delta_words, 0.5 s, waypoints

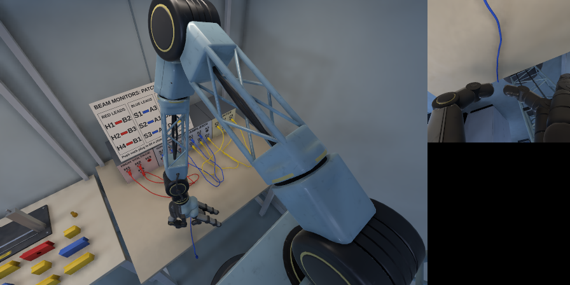R -108 861 293, 9 98 -20, 99 -7 14, 17, tips 0 -21 158, 30 122 159, 0 19 160, -30 125 157. Camera 952, 0 75 67, 100 0 0

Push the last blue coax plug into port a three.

R right 2 down 28 near 14 tipaway 3 ccw 3 close 1t500500500i500503497m500500500r500500500
